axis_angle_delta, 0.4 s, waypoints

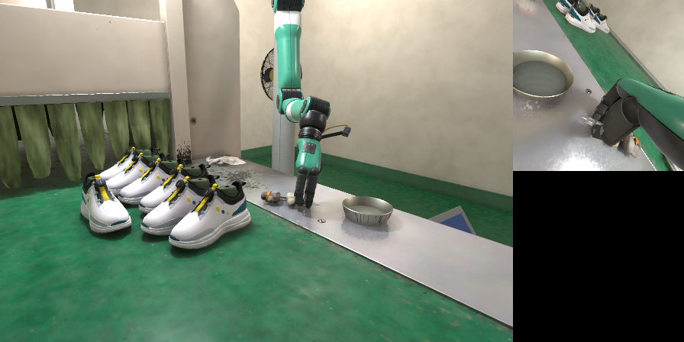R 678 69 22, -1 -7 -100, 98 -22 0, 10, tips 21 39 153, 30 68 155, 6 70 154. Camera 1501 1 353, -95 -8 -29, -9 100 0

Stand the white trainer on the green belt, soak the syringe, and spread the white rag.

position: 0.2 0.4 1.2; rotation: -0.17 -0.23 -0.96 0.9; gripper: 0.0; thumb: 0.4 3.2 -1.3; index: -0.1 -2.1 -0.9; middle: 0.1 -1.0 -0.5
